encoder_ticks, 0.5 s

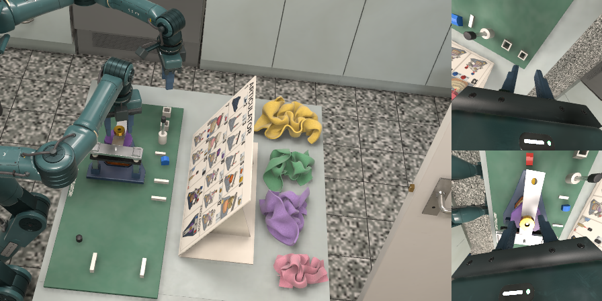R joints 93 4 -84 80 -88 96 -34, 450 55 138, -1 0 -100, 94 34 -1, 45. L joints 93 41 -87 74 -89 96 -126, 556 266 136, 0 0 -100, -34 94 0, 34. Torso joints 381. Base. Camera 672 -1226 1543, 4 66 -75, 99 6 10
3102,2091,1091,2953,1046,3144,1660,45,3111,2511,1061,2894,1037,3142,613,34,381,0,0,2048

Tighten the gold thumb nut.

3102,2092,1091,2953,1046,3144,1661,33,3111,2511,1061,2894,1037,3142,613,34,381,0,0,2048
